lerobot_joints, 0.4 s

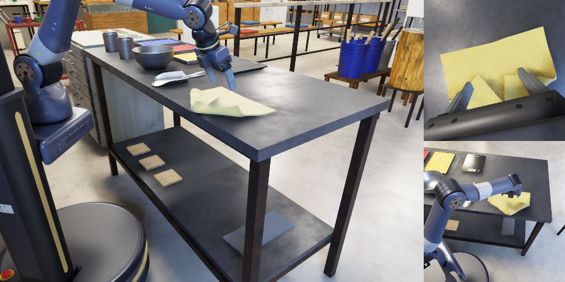R joints 93 42 62 20 62 -56, 93 -602 956, 29 -28 -92, -70 -72 0, 90. Torso joints 426. Camera -834 -723 1234, 88 14 -46, 16 -99 0
{"j1.pos": 93.3, "j2.pos": 42.0, "j3.pos": 62.0, "j4.pos": 20.0, "j5.pos": 61.7, "j6.pos": -56.4, "grip.pos": 82, "t1.pos": 425.7}

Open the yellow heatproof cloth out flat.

{"j1.pos": 86.7, "j2.pos": 52.7, "j3.pos": 41.8, "j4.pos": 11.3, "j5.pos": 73.8, "j6.pos": -44.1, "grip.pos": 82, "t1.pos": 425.8}
